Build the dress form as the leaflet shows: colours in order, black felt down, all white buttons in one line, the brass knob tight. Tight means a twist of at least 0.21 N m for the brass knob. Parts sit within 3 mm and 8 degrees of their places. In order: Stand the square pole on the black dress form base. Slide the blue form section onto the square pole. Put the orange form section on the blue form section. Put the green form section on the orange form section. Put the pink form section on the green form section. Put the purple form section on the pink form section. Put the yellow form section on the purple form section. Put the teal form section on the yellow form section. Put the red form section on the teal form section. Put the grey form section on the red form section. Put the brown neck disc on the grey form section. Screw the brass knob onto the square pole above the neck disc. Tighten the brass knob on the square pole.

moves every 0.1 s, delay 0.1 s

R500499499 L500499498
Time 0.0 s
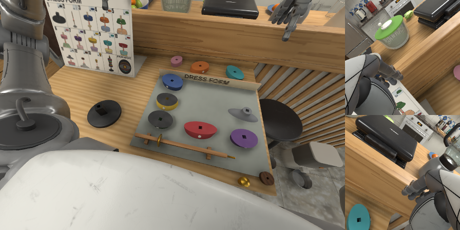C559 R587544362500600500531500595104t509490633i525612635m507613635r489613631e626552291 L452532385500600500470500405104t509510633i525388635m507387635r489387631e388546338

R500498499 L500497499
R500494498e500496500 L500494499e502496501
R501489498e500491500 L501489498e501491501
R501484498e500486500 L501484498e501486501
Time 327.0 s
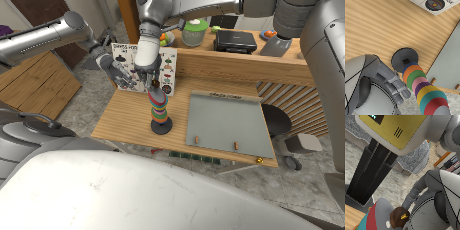C559 R482578332500600498472498404020t515525622i518573624m507549570r489546562e557513316 L453589348578510438506401492027t514476635i525432637m507434637r489457572e360548306

hold
Rt500503500i501496499
Rt500501500i500499500
Rt500499500i500501500
hold
Rt500499500i500501500
Rt500499500i500501500
Rt499497500i499503500
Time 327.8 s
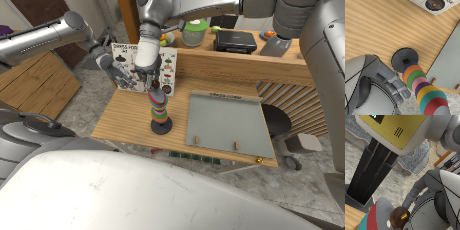C559 R482579332500600498472498404023t515523622i518574624m507549570r489546562e557513316 L453589348578510438506401492027t514476635i525432637m507434637r489457572e360548306

Rt499494502i499508500m500499503r500499503
Rm500499506r500499505
Rt499498500m500499507r500498507
Rt500501499m499500506
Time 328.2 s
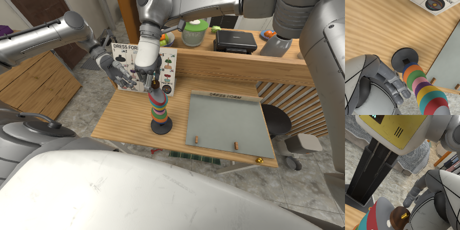C559 R482579332500600498472498404031t514518624i517582624m507547574r489545566e557513316 L453589348578510438506401491027t514476635i525432637m507434637r489457572e360548306

Rr500499504
Rm500500502
hold
Rm500500501
R501498499m500500501
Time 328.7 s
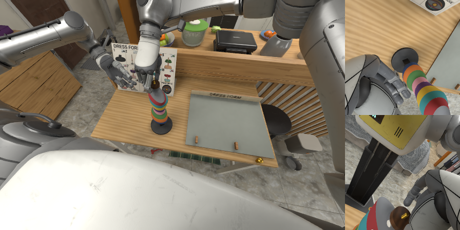C559 R482579332500600498472498404030t514519622i517583624m507547579r489544571e557513316 L453589348578510438506401491027t514476635i525432637m507434637r489457572e360548306

R501491499
R501482498
R501478498
R500477498
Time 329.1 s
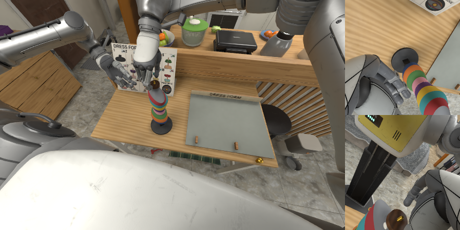C559 R482573332500600498472498404030t514519622i517583624m507547580r489544571e557510315 L453589348578510438506401492027t514476635i525432637m507434637r489457572e360548306

R501481498
R501487498
R501492498
R501495498
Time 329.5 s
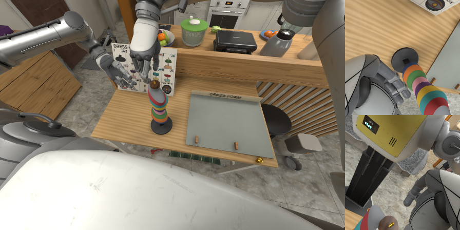C559 R482567332500600498472498404030t514519622i517583624m507547580r489544571e557507314 L453589348578510438506401491027t514476635i525432637m507434637r489457572e360548306

hold
hold
R501499498
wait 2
Rt499498503i500504504m500500505
Rt498490509i502513510m499505524
Rt496480511i505523511m498523544
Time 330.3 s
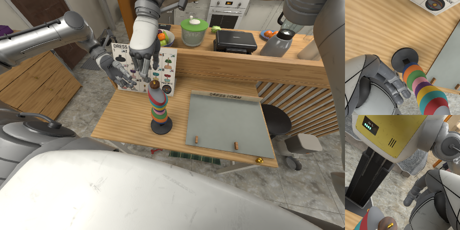C559 R482566332500600498472498404033t514518624i517585627m507547584r489544571e557507314 L453589348578510438506401491027t514476635i525432637m507434637r489457572e360548306

Rt496477507i507520507m498557547
Rt497482502i506514501m498558530
Ri504506499m503538508
Rt499496499m503516500
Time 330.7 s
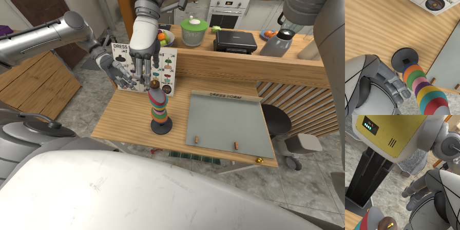C559 R482566332500600498472498404099t509492634i524611635m504603636r489544571e557507314 L453589348578510438506401491027t514476635i525432637m507434637r489457572e360548306

hold
R503499498t500502500i501500500m500497500
R512499493500496500500t501506501i501497500m500491500
R524500487500491500500t501509501i500493500m500489500
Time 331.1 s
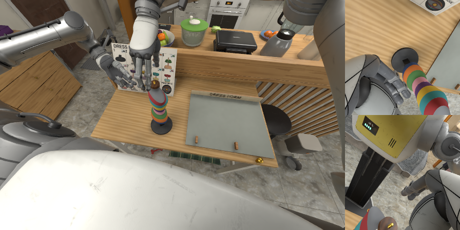C559 R483566331500600498472498404101t509492633i525610636m507609635r489544571e558506314 L453589348578510438506401492027t514476635i525432637m507434637r489457572e361548306

R537501483500487500500t502510500i500492499m500489500
R546501480500483500500t502510500m500489500
R551501478500482500500t502509500i500495499m500489500e532493493
R552501478500482500500t502510500i500493500m500489500e533493491
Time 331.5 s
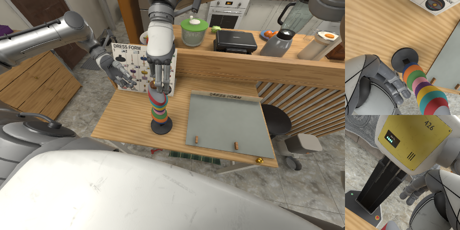C559 R499567324500600499493499400077t511505634i525600635m507594635r489544571e572503311 L453589348578510438506401492027t514476635i525432637m507434637r489457572e360548306

R551501478499481499500t502510500i500490500m500489500e532495490
R550502478499481499500t502510500i500489500m500495500
R550503477499482499500t501509500i500489500m500495500
R551504477499482499500t500503500i500495500
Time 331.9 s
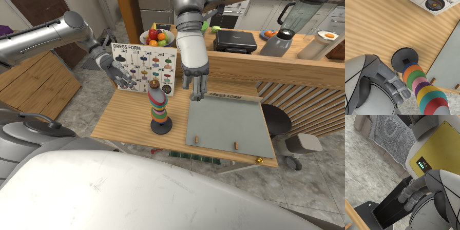C559 R520568316500600499521499402053t513517634i525588635m507583635r489544571e588501306 L453589348578510438506401492027t514476635i525432637m507434637r489457572e360548306

R551504477500481499500t500502500i500495500
R550504477500481499500i500499500m500498500e532498483
R548509479499482499500t500506499i500496500m500497499r500500498e531501483
R546516481499484499500t500501500i500498500m500501500r500500501
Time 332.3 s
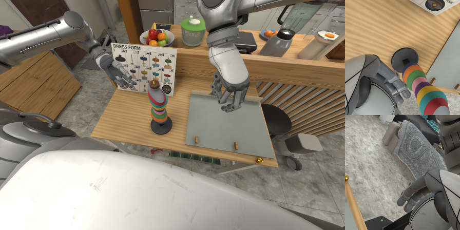C559 R541570306500600500547500412046t513520634i525583635m507580635r489544571e603501298 L453589348578510438506401491027t514476635i525432637m507434637r489457572e360548306

R543525484500485499500t500502500m500499500r500500501
R540532485500486499500t500498500m500502500
R538535484499486499500t500499500
R538536483500486499500m500501500
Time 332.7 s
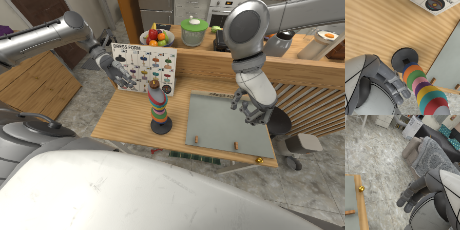C559 R559582300500600500565500424043t514521634i525581635m507580635r489544571e616508292 L453589348578510438506401491027t514476635i525432637m507434637r489457572e360548306

R537536483500487499500e522516488
R536536483500487499500
R536537483500487499500
R537537483500487500500
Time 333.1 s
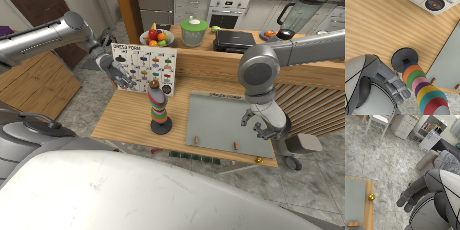C559 R574598293501600500579499439044t514521634i525581635m507581635r489544571e626516286 L453589348578510438506401491027t514476635i525432637m507434637r489457572e360548306

R537537483500487500500
R537537484501487499500
R537537485501487499500
R536537486500486499500e518513479
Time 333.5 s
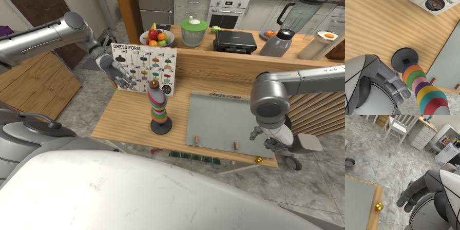C559 R590615287501600500589500455044t514521634i525581635m507581635r489544571e635524276 L452589348578510438506401491027t514476635i525432637m507434637r489457572e360548306

R536538485500486499500e516513479
R534537486501487500500e514515478
R530531486501489500500e513511479
R525524487500492499500
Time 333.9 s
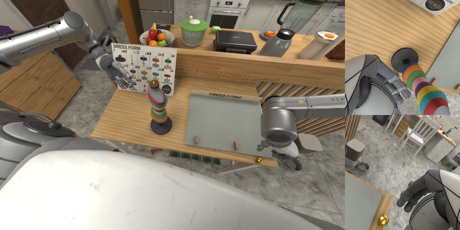C559 R604631282500600500597500474044t514521634i525581635m507581635r489544571e642529267 L452589348578510438506401491027t514476635i525432637m507434637r489457572e360548306

R518516491500494499500
R512511493500495500500
R508506495
R505503497501499499500
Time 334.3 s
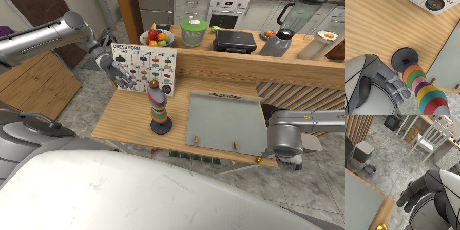C559 R611637278500600500598500482044t514521634i525581635m507581635r489544571e644531262 L452589348578510438506401491027t514476635i525432637m507434637r489457572e360548306

R502501498
R501500498500500500500
hold
hold
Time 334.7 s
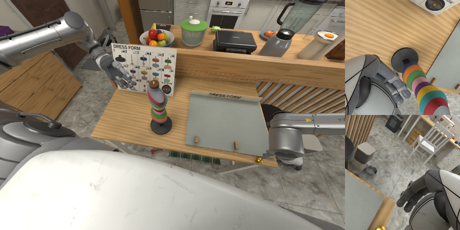C559 R612638278501600500599499483044t514521634i525581635m507581635r489544571e644531262 L452589348578510438506401491027t514476635i525432637m507434637r489457572e360548306

hold
hold
R499500499
R499500500
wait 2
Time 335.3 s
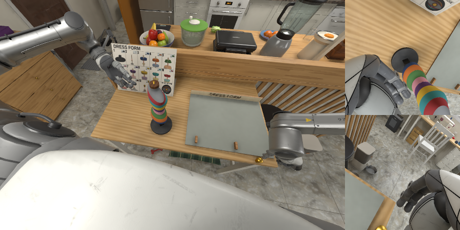C559 R612638278501600500599499483044t514521634i525581635m507581635r489544571e644531262 L452589348578510438506401491027t514476635i525432637m507434637r489457572e360548306

hold
R499510499
R497521500500499500500
R498527501
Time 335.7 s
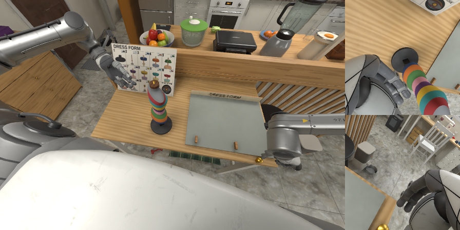C559 R611643279501600500599499483044t514521634i525581635m507581635r489544571e644535265 L452589348578510438506401491027t514476635i525432637m507434637r489457572e360548306

R500527500
R501524499
R501519498
R500514498
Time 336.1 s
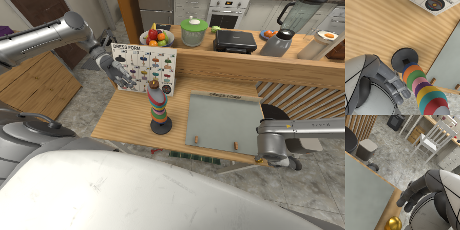C559 R611653279501600500599499484044t514521634i525581635m507581635r489544571e642544268 L452589348578510438506401491027t514476635i525432637m507434637r489457572e360548306

R500510498
R500506499
R500503499
hold
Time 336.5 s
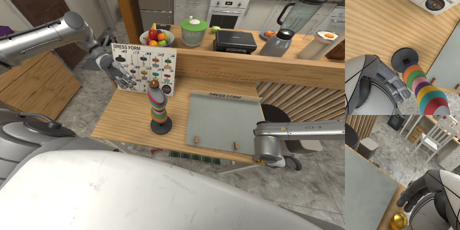C559 R611656279501600500599499484044t514521634i525581635m507581635r489544571e642546269 L452589348578510438506401491027t514476635i525432637m507434637r489457572e360548306

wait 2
Rt502515501i501494501m500493502
hold
Rt502512500i500493501m500492501
Rt502509499i499492500m500490499
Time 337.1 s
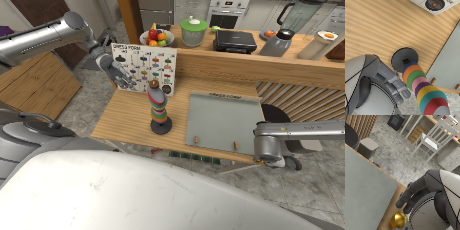C559 R611656279501600500599499484027t516533635i526576636m507575637r489544571e642546269 L452589348578510438506401491027t514476635i525432637m507434637r489457572e360548306

Ri499491499m500489497
Rt501507498i499489498m499489497
Ri498488497
Rt501508498i498489497
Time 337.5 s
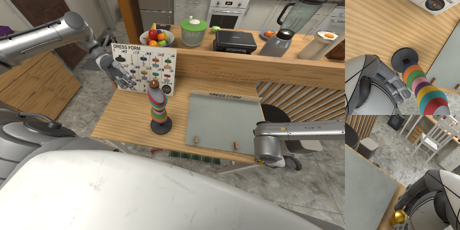C559 R611656279501600500599499484021t515532635i526569636m506569637r489544571e642546269 L452589348578510438506401491027t514476635i525432637m507434637r489457572e360548306

Rt502511497
Rt503514497i499492498
R500500499t503516496
hold
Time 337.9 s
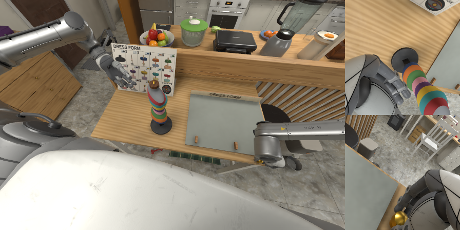C559 R611656279501600500599499484021t515531635i525567636m506568636r489544571e642546269 L452589348578510438506401491027t514476635i525432637m507434637r489457572e360548306

R500499499
R500496500
R500493500
R500488502
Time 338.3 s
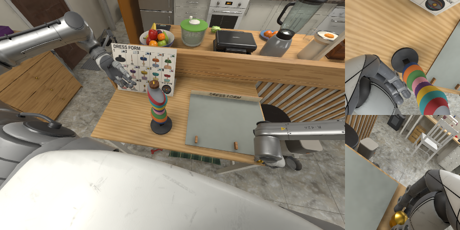C559 R611655279501600500599499484020t515531635i525568636m506568637r489544571e642545269 L452589348578510438506401492027t514476635i525432637m507434637r489457572e360548306

R499485506
R498482511e498485503
R497483515e496484507
R497486514
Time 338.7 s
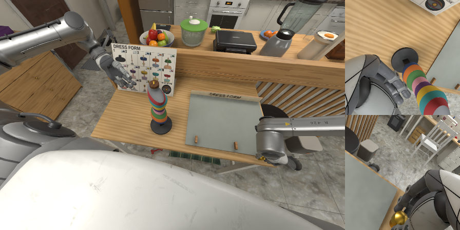C559 R610649283501600500599499484020t515531635i525568636m506568637r489544571e641539270 L452589348578510438506401491027t514476635i525432637m507434637r489457572e360548306

R498491510
R499495504
hold
R500499499
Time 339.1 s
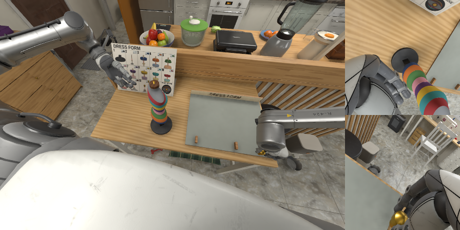C559 R610646286501600500599499484020t515531635i525568636m506568637r489544571e641537271 L452589348578510438506401492027t514476635i525432637m507434637r489457572e360548306

hold
R500498500
R497489504
R493478510500499501500
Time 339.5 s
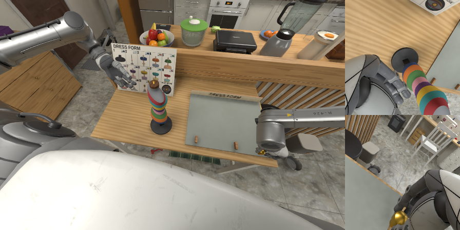C559 R609644287501600500599499484020t515531635i525568636m506568637r489544571e640536271 L452589348578510438506401491027t514476635i525432637m507434637r489457572e360548306

R487469517500494502500
R482465522500490503500
R479468522499487505500
R477472520499484506500
